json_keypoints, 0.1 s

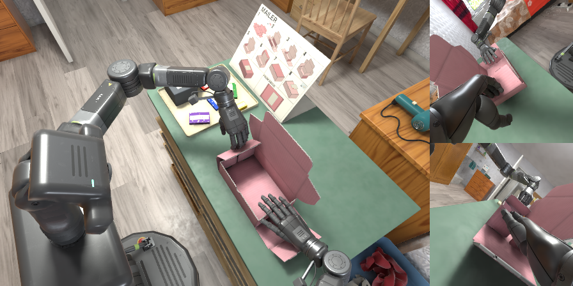R 536 -139 -4, -4 49 -87, -11 86 50, 28, tips 56 104 74, 26 142 98, 4 153 103, -18 145 98, -40 122 86. L 542 175 101, 0 1 -100, 0 100 1, 54, tips 15 -12 124, 21 -81 125, 4 -81 125, -12 -82 122, -28 -84 109. Base. Camera 241 -258 876, 27 48 -84, 87 -49 0
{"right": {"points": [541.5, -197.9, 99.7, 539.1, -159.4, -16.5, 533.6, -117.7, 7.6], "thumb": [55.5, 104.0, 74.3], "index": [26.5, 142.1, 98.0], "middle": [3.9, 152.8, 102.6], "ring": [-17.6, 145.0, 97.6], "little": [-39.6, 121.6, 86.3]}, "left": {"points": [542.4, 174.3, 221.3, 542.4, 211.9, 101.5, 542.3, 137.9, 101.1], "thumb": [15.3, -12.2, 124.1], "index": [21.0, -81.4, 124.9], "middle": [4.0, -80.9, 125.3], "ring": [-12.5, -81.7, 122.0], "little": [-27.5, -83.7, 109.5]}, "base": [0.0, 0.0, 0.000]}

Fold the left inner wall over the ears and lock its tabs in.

{"right": {"points": [540.9, -194.0, 90.2, 536.2, -152.8, -23.6, 532.7, -123.3, -7.8], "thumb": [50.9, 105.9, 74.0], "index": [28.5, 138.1, 102.0], "middle": [4.0, 153.0, 102.4], "ring": [-17.5, 144.4, 97.3], "little": [-40.6, 118.6, 89.3]}, "left": {"points": [542.4, 148.4, 222.2, 542.4, 186.0, 102.4, 542.4, 111.6, 102.1], "index": [21.0, -81.5, 124.9], "middle": [4.0, -81.8, 125.3], "ring": [-12.5, -81.8, 122.0], "little": [-27.5, -83.8, 109.5]}, "base": [0.0, -0.1, -0.001]}
